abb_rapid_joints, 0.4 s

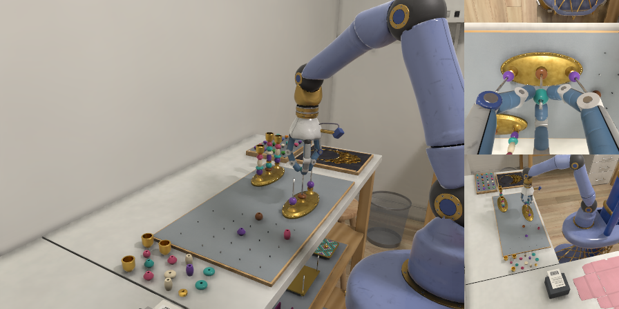R joints 27 20 -3 103 1 57 -91, 443 -221 948, 0 -1 -100, 50 86 0, 17, tips 0 -18 146, 14 8 146, -14 7 147. Torso joints 479. Base. Camera 92 715 1330, 50 -80 -33, -85 -53 0
MoveAbsJ [27.4,20.0,-3.1,102.7,1.0,57.1,-90.6], vmax, fine, tool0;
g_MoveTo 16.9;
Set_thumb [0.0,-17.9,146.0];
Set_index [13.7,8.3,146.4];
Set_middle [-13.6,7.4,146.7];
Set_torso [479.3];
Set_base [0.0,0.0,0.0];

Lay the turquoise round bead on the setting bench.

MoveAbsJ [27.2,17.3,-3.1,99.0,0.8,63.7,-90.2], vmax, fine, tool0;
g_MoveTo 2.4;
Set_thumb [0.0,-13.7,144.4];
Set_index [6.7,4.5,142.6];
Set_middle [-6.2,3.9,142.8];
Set_base [0.0,0.1,0.0];
